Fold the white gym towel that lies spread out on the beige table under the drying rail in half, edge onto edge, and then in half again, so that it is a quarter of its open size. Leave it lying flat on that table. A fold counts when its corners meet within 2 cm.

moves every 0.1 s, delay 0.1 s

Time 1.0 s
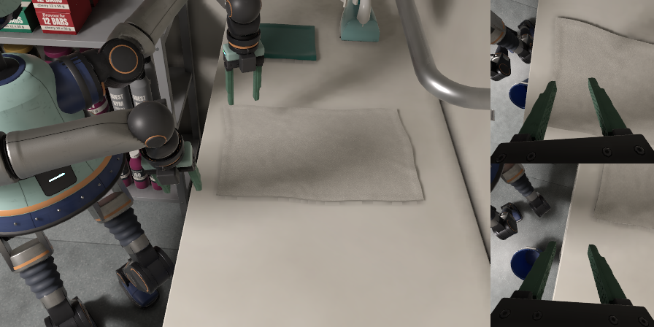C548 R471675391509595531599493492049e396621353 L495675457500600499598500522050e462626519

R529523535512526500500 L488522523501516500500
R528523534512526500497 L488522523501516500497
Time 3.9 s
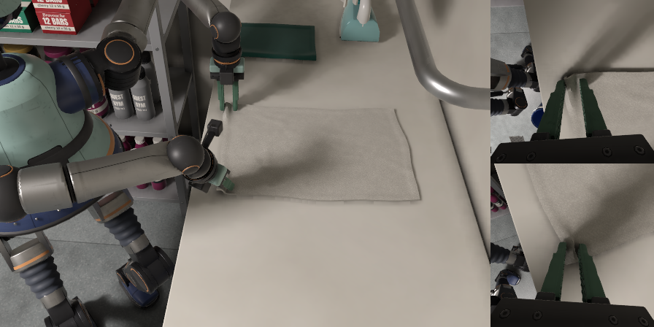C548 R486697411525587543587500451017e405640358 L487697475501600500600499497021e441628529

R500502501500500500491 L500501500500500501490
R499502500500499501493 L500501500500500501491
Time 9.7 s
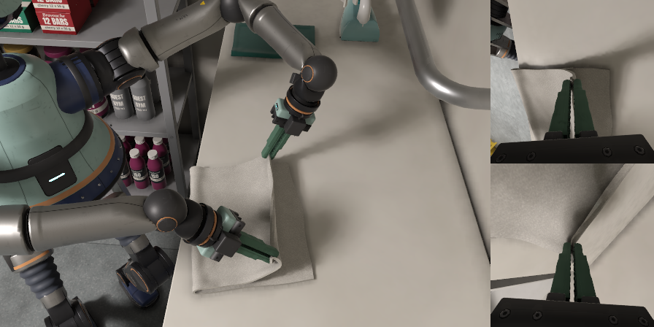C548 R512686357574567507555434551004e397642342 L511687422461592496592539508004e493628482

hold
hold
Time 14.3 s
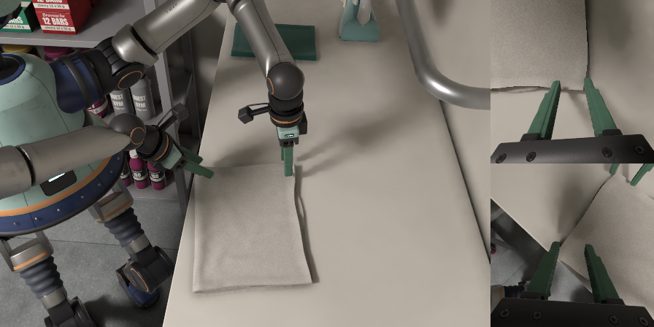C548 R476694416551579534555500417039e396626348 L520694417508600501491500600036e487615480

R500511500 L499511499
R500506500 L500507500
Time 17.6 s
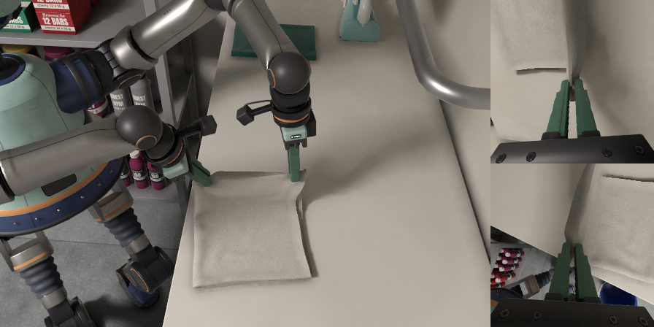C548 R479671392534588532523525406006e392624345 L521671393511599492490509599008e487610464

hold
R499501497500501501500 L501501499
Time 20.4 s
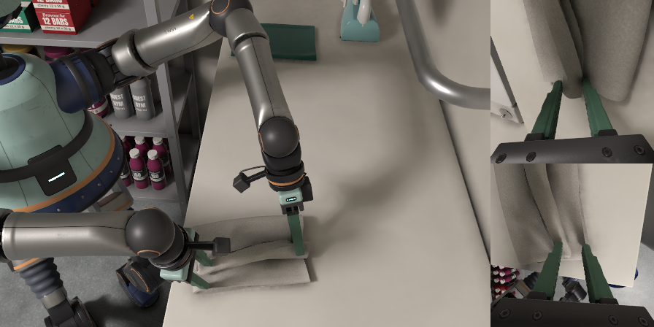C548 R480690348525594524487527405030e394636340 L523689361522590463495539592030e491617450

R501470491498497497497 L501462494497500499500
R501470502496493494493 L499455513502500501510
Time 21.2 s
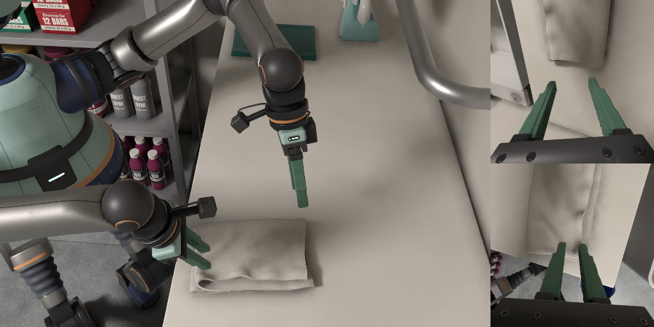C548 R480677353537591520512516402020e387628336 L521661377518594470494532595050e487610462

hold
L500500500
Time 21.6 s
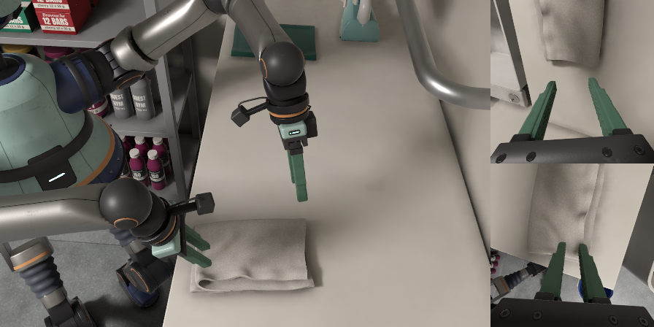C548 R480677353537591520513516402020e387628336 L522661377517594470493531595046e487610462

R499508498500501500495 L500520480500501500484
R498511497501502501500 L500529471501502500500
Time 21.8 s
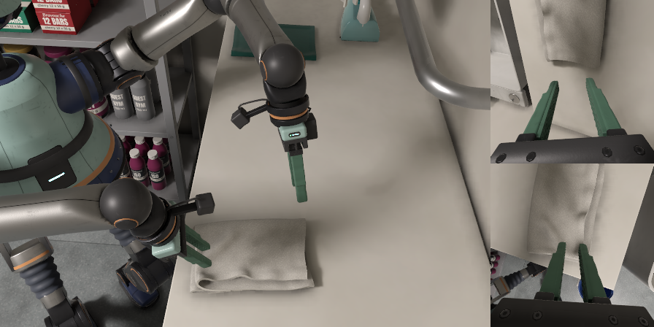C548 R480678353538591520512516402019e386628335 L521664374517594470493531595038e488611458

R497512497501502501497 L500534465500502500484
R497513497501502500500 L500536464500502500500
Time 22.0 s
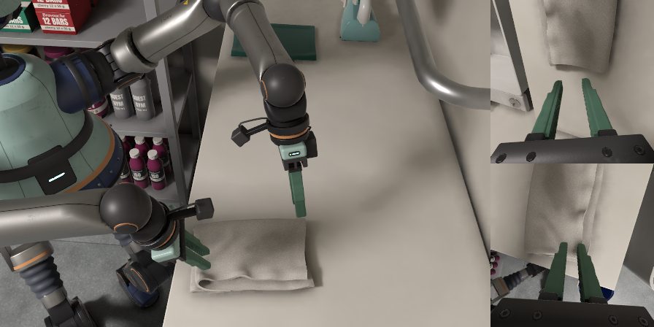C548 R480681352537591520511517402012e386630335 L521671367516594471495531595026e488614450

R497513497 L500536465500502499491e510530469
R498515498500501501500 L500533472499502499500e514538479
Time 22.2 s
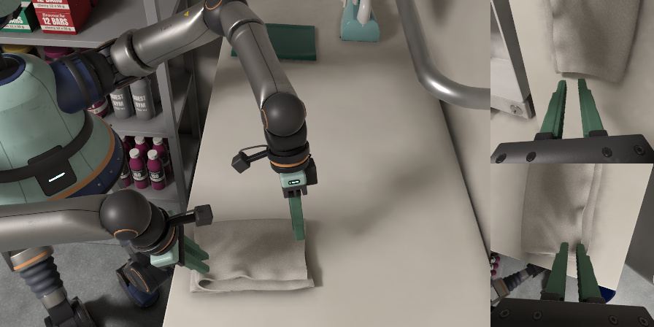C548 R479684352538590520509518402012e385631333 L521679359516594471497530595013e490620443

R499518499500501501500 L501530482e512534486
R500518500 L501524491e507521493
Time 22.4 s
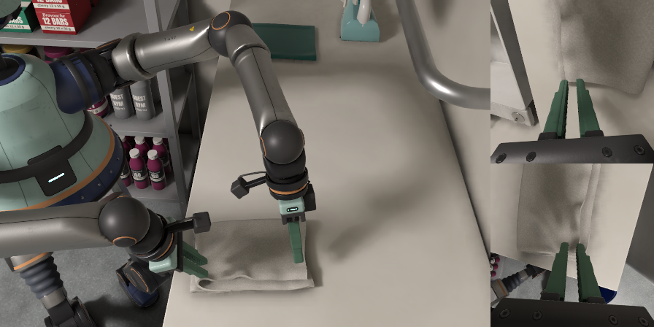C548 R479687351537591520509518402012e385632333 L521686353516594470498531595012e492627440

R499516499500500500503 L500518498e503508498
R500511500500500500500 L500510501
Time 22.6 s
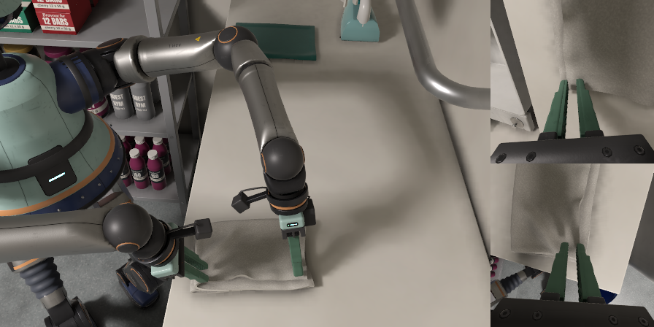C548 R479691351537591520508518402012e385634332 L521691352516594470498531595012e493629439

R500503500500500500495 L500503501
R500500500
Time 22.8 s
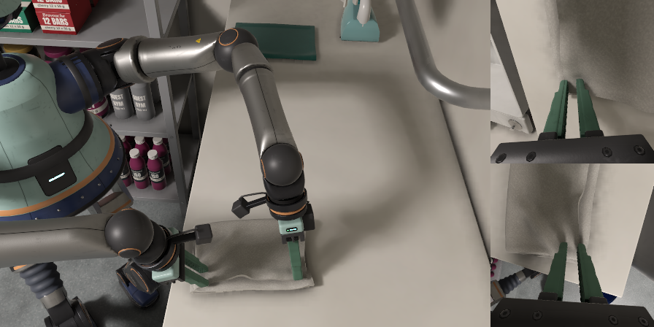C548 R479693351537591520508518402013e385634332 L521693352516594469498531595012e493629439

hold
hold
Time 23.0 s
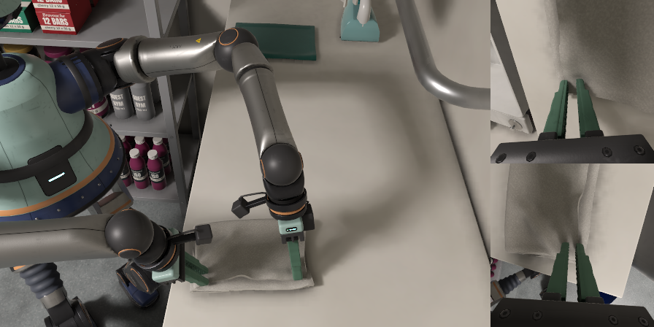C548 R479693351537591520508518402010e385634332 L521693352516594469498531595012e493629439

hold
R500490500 L500490500
R499478500500500500505 L500478500500500500505e499496500
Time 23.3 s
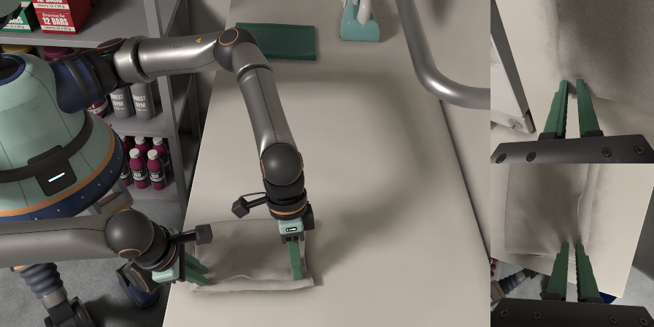C548 R479692351537591520508518402010e385634332 L521691352516594469498531595012e493629440

R495468497 L498467502
R489463494500500500518 L497461505500500500516
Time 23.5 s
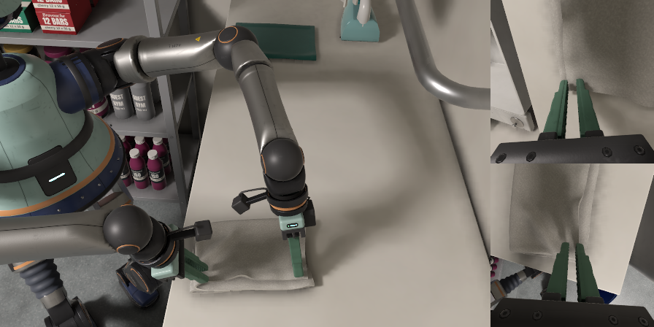C548 R478685351537591520508518402015e384631333 L521684353516594469498531595017e493627440

R479462488 L494461510
R471464485500500500520 L492464514501500500518
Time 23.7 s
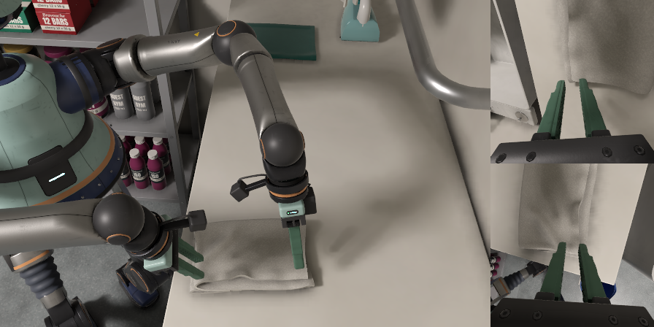C548 R474676348537591519508518402030e380626331 L520675355516594469498532595032e492623442

R469467483 L491466515
R470470483501500500511 L491469514500500501510
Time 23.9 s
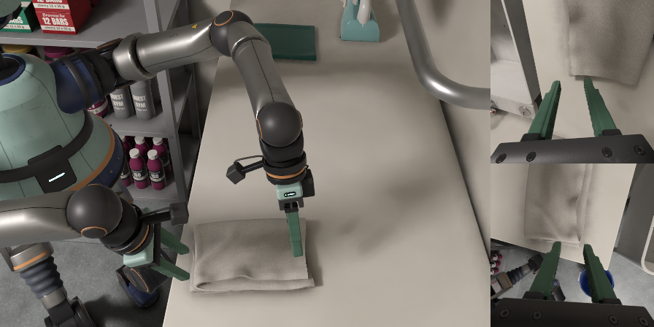C548 R468671345537591519508518402043e373623328 L518670357516594470498531595044e491620445

R477476487 L494476511
R484484491 L496484508
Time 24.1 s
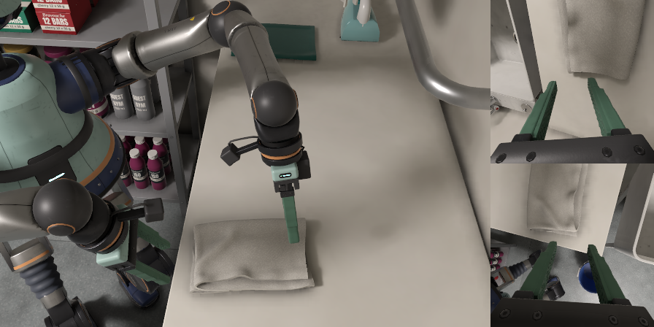C548 R461663341538590520508518402050e368621326 L516662361516594469498531595050e490618448

R492492495 L498493504
L499498501
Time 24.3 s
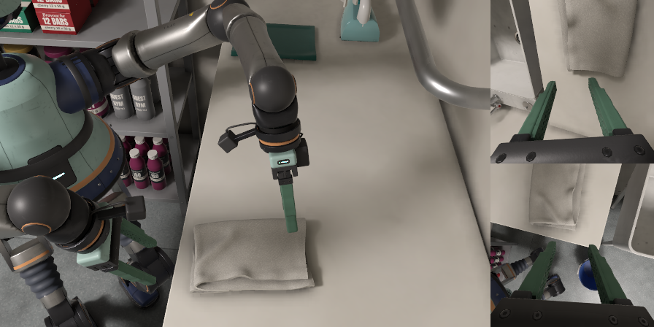C548 R459661340538590520508518402050e366620326 L516660362516594470498531595050e490617449

L500500500
hold
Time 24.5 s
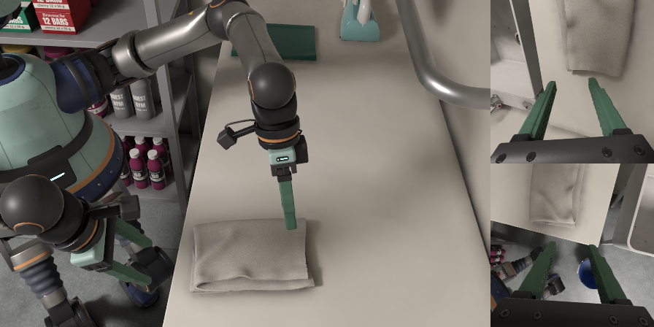C548 R459661340537591520508519402050e366620326 L516660362515594470498531595050e490617449

hold
hold
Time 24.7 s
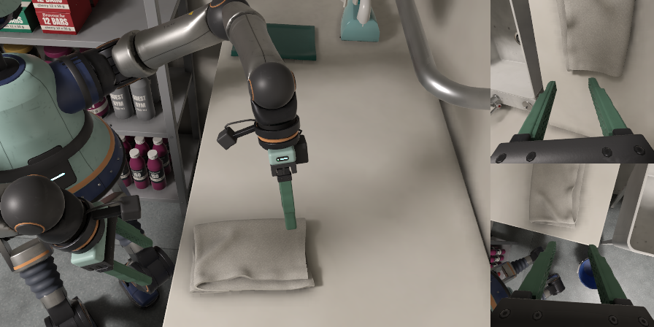C548 R459661340537591520508519402050e366620326 L516660362516594470498531595050e490617449

hold
hold
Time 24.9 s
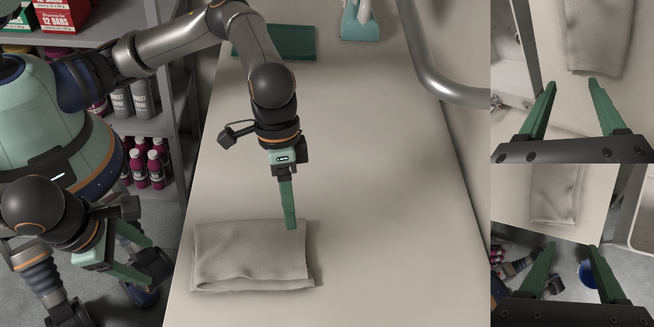C548 R459661340537591520508519402050e366620326 L516660362516594470498531595050e490617449

hold
hold
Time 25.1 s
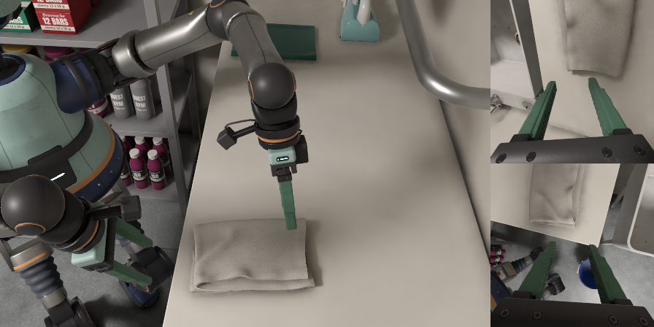C548 R459661340537591520508519402050e366620326 L516660362516594470498531595050e490617449

hold
hold
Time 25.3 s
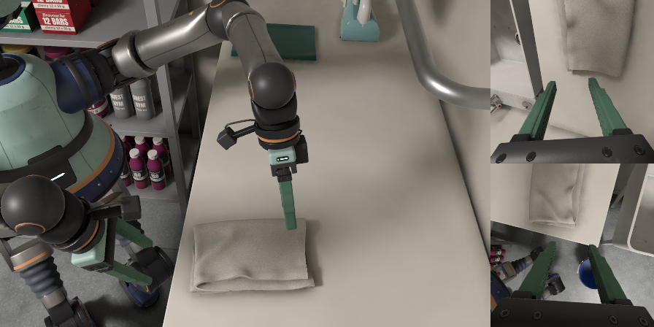C548 R459661340537591520508519402050e366620326 L516660362516594470498531595050e490617449

done
